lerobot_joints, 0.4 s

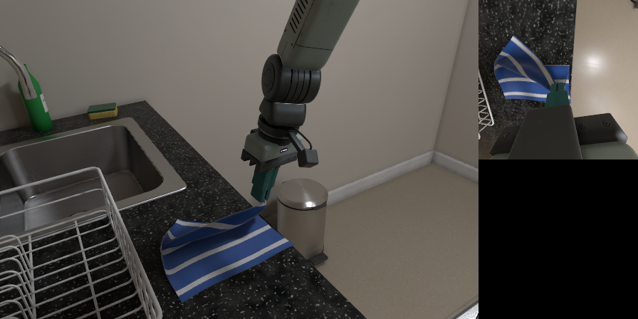R joints 26 52 17 105 -3 19 -24, 497 -99 996, 15 18 -97, 20 -97 -14, 2. Camera 12 192 1383, 78 -40 -49, -48 -87 -5
{"j1.pos": 25.8, "j2.pos": 52.3, "j3.pos": 16.8, "j4.pos": 104.6, "j5.pos": -3.2, "j6.pos": 18.6, "j7.pos": -23.9, "grip.pos": 2}

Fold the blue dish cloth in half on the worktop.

{"j1.pos": 42.9, "j2.pos": 57.0, "j3.pos": 29.9, "j4.pos": 112.9, "j5.pos": -10.6, "j6.pos": 6.2, "j7.pos": -40.8, "grip.pos": 0}
